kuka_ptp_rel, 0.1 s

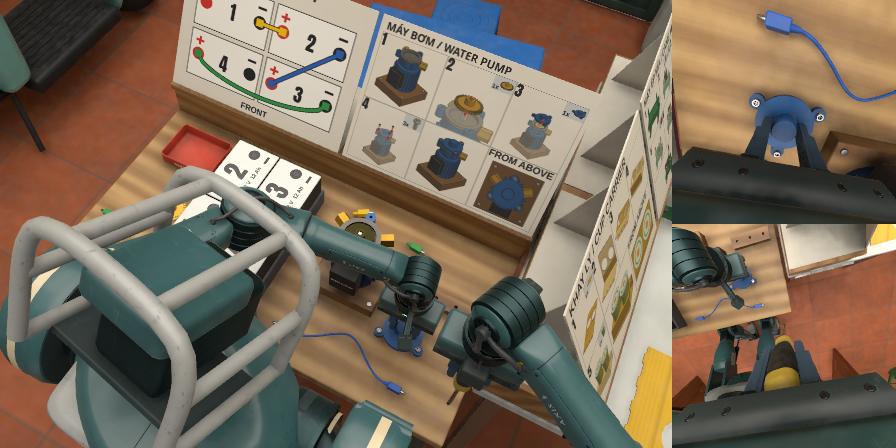R joints 110 79 -71 139 -57 111 -113, 244 -282 327, 0 0 -100, 0 -100 0, 29. L joints 71 -15 -97 62 -105 80 -99, 396 -160 23, 0 0 -100, -1 100 0, 34. Torso joints 351. Base. Camera -98 -231 1163, 48 22 -85, 47 -88 3

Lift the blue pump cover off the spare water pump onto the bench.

R: GRIP(0.1)
L: PTP_REL {A1 -0.13, A2 -0.06, A3 -0.10, A4 -0.21, A5 -0.05, A6 -0.14, A7 -0.10}
L: GRIP(0.1)
